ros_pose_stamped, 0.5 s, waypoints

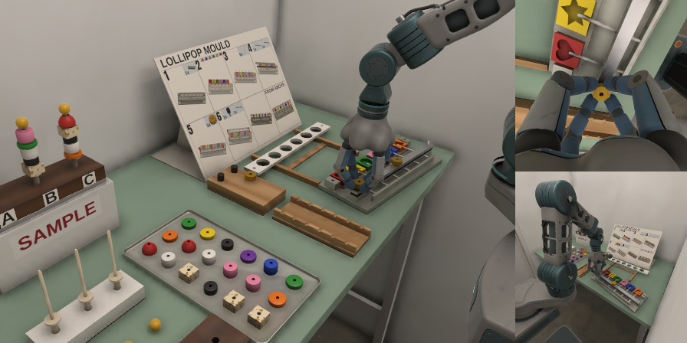R 467 -51 910, 0 0 -100, -86 52 0, 20, tips 0 -19 157, 20 0 157, 0 20 157, -20 0 157. Base. Camera 143 758 1434, 51 -68 -52, -79 -62 4
pose: {position: {x: 0.4675, y: -0.0514, z: 0.9101}, orientation: {x: 0.492, y: -0.871, z: -0.001, w: 0.002}}
gripper: {position: 0.0203}
thumb: {thumb_x: 0.0000, thumb_y: -0.0189, thumb_z: 0.1575}
index: {index_x: 0.0195, index_y: 0.0000, index_z: 0.1572}
middle: {middle_x: 0.0000, middle_y: 0.0204, middle_z: 0.1573}
ring: {ring_x: -0.0200, ring_y: 0.0000, ring_z: 0.1571}
base: {forward: 0.0000, left: 0.0000, turn_left: 0.000}

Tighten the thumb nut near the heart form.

pose: {position: {x: 0.4665, y: -0.0514, z: 0.9101}, orientation: {x: 0.301, y: -0.954, z: -0.002, w: 0.001}}
gripper: {position: 0.0053}
thumb: {thumb_x: 0.0000, thumb_y: -0.0099, thumb_z: 0.1531}
index: {index_x: 0.0075, index_y: 0.0000, index_z: 0.1511}
middle: {middle_x: 0.0000, middle_y: 0.0081, middle_z: 0.1511}
ring: {ring_x: -0.0080, ring_y: 0.0000, ring_z: 0.1509}
